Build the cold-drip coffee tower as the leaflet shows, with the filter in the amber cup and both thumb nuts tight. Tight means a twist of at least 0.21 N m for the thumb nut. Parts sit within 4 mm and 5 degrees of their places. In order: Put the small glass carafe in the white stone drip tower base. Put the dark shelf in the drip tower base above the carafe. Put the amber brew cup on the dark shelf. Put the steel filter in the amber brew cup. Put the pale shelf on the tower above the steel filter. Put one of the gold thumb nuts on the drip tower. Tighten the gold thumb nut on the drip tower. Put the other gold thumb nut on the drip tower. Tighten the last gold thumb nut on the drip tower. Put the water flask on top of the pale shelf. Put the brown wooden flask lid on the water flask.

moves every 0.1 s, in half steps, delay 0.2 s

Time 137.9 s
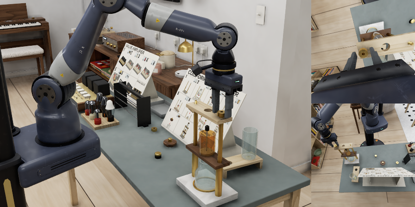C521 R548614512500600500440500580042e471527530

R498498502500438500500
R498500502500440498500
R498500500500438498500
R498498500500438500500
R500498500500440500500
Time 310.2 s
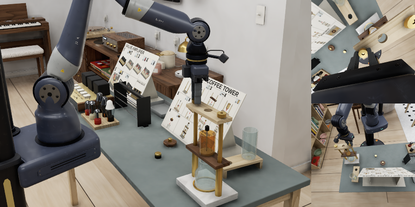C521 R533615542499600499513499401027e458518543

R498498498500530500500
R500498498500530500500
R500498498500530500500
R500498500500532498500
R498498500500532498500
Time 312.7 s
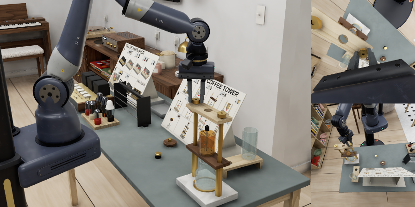C521 R532615542499600499403499524027e458518543

R498498500500576498500
R498498500500574498500
R498498500500566500500
R498498500500540500500
hold
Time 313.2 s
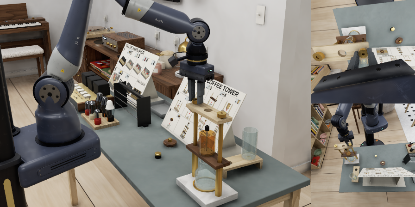C521 R532615542499600500441500581027e457518542

hold
R498498500500500500515
hold
hold
hold
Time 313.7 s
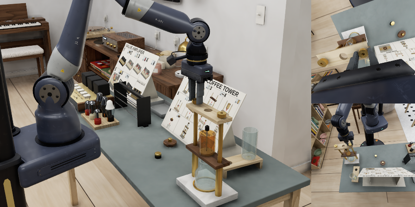C521 R532615542499600500451500587035e458518542

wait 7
R500500500500494500500
R500500500500472500500
R500500500500450500500
R498500498500438500500
R498498498500438500500
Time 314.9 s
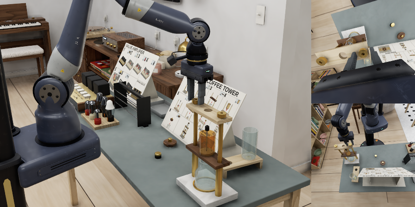C521 R532615542499600500443500582042e458518542

R498498500500438500500
R500498500500438500500
R500500500500440502500
R500500500500438502500
R500500500502438500500
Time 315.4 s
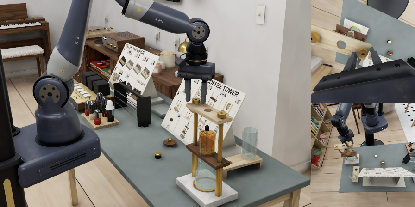C521 R532615542499600499407500538042e457518543

R498498498502438500500
R498498498500438500500
R498500500500438500500
R498500500500438500500
R498498500500438500500
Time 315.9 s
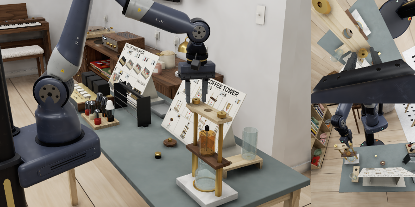C521 R533615542499600499402499480042e458518542

R500498500500438500500
R500500500500440500500
R500500500500440502500
R498500500500438502500
R498500498500438500500
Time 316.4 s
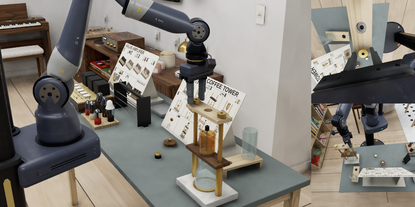C521 R533615542499600499429499430042e458518543

R498498498500438500500
R498498500500440500500
R500500500500438500500
R500500500500438500500
R500498500500440500500
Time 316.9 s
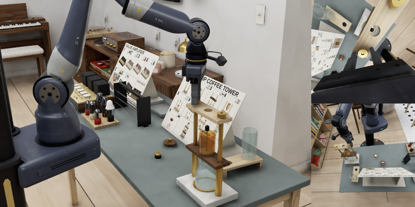C521 R533615542499600498479498402042e457518543

R498498500500438502500
R498500500500438502500
R500500500500446500500
R500498500500468500500
R498498500500488500500
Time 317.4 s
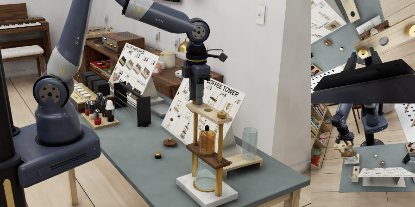C521 R533615542499600498536499407042e458518543

hold
hold
hold
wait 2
R500500498500500500496
hold
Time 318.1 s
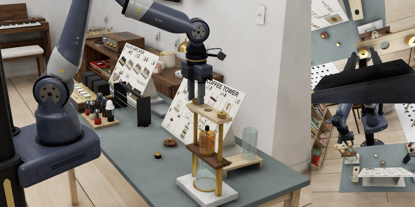C521 R533615542500600498550499413042e457518543

R500500500500500500496
hold
R498498500500500500496
hold
R498500500500500500496
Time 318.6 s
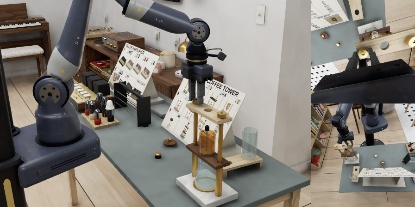C521 R533615542500600498550499413030e458518543

hold
R500500500500500500496
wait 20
R500500500500508500500
R500500500500536498500
R500500500500566498500
